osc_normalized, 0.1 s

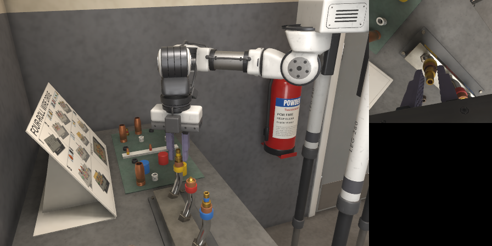R 588 238 151, 0 0 -100, -98 18 0, 23. Base. Camera 534 868 494, 5 -92 -38, -100 -5 -3

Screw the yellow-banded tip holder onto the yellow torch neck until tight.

[0.000, 0.000, 0.000, 0.000, 0.000, 0.000, 0.73, 0.000, 0.000, 0.000]
